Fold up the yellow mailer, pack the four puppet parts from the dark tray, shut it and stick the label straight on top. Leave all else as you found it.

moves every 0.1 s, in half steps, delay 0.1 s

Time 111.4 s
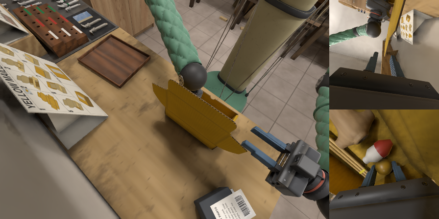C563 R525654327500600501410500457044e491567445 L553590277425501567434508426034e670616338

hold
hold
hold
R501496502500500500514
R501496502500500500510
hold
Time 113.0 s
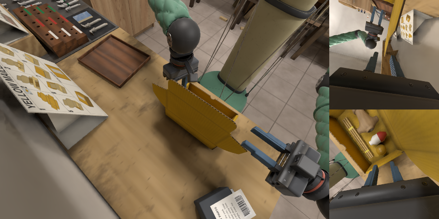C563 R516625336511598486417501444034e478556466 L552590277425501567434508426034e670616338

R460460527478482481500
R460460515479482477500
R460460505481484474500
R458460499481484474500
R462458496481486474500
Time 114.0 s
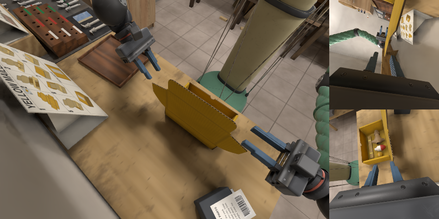C563 R492607332554577465436509423034e476556478 L552590277425501567434508426034e670616338

R487498476
hold
hold
hold
hold
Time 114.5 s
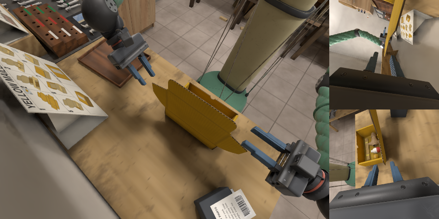C563 R490607329554576465437509423034e476556475 L553590277425501567434508426034e670616338

hold
R500500500
hold
hold
hold
R515516494 L483496513500496500500
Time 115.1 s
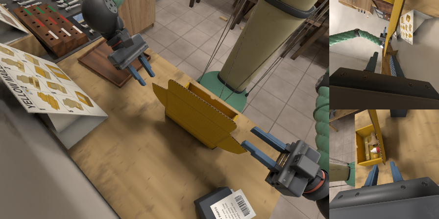C563 R490607329554576465437509423034e477556475 L553590277425501567434508426034e670616338

R527534485 L467496523500492500500
R529536484 L465498524
R520524489 L476496519500498500500
R518522491 L482496519
R519520493 L486496518
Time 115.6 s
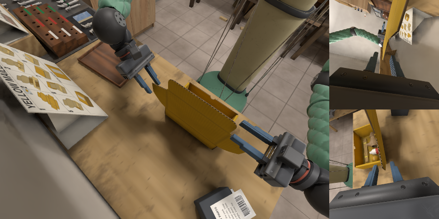C563 R496615325554576465437509423034e480561471 L545590282423501564436509423034e667617341

R514512496 L491496513
hold
hold
R501496502500500500466 L501496502500500500466
hold
hold
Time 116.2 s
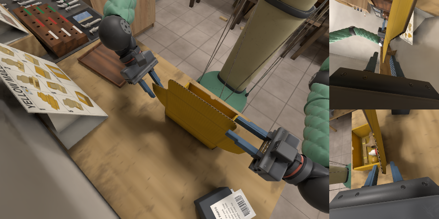C563 R498618324554576465437509423034e481562470 L544590283423501564436509423034e667618342

hold
hold
hold
hold
hold
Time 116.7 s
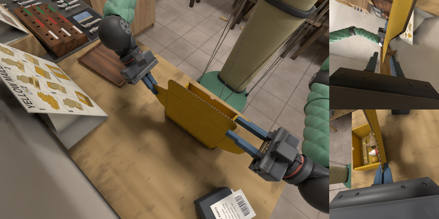C563 R498618324554576465437509423002e481562470 L544590283423501564436509423015e667618342

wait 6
R501496504
hold
hold
hold
L506498507489500511500
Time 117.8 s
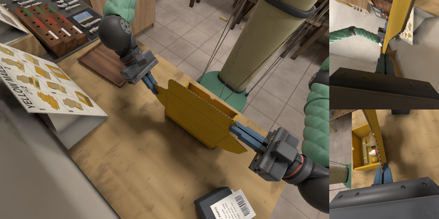C563 R498618324554576465437509423002e481562470 L544590283423501564437509423002e667618342

L509500512475500521500
L512500513471500524500
L509500512471500524500
L509502512469500525500
L511502511470500527500
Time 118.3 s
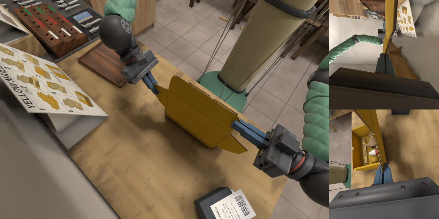C563 R498618324554576464437509423002e481562470 L546590286423500563439476425002e668619346

L511504511470500527500e487504512
L511506511469502525500e484504510
L509506512469502525500e488502507
L509508510470500527500
L509508510468500527500
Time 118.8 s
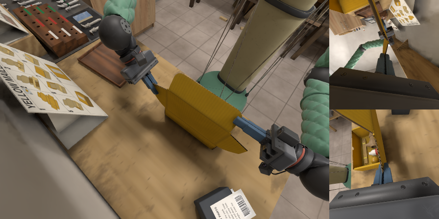C563 R498618324554576465437509423002e481562470 L548592289422500563448443436002e667621350

L509510510469502525500
L506510509469502525500
L506510509469500525500
L506510509469500525500
L506510509469500525500
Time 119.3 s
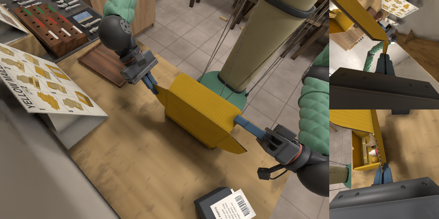C563 R498618324554576465437509423002e481562470 L549594290423499563465418456002e668623354

L506512509469500525500
L506512507469500525500
L503512505469500525500
L503512505469500525500
L503512505469500523500e482500503
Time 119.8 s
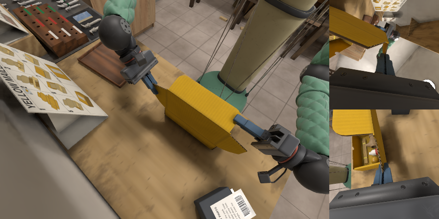C563 R498618324554576465437509423002e481562470 L550598292423499564486403481002e668624356

L503512503469500525500
L501514504469500525500
L501514502469500525500
L501514502469500525500
L500512500469500523500
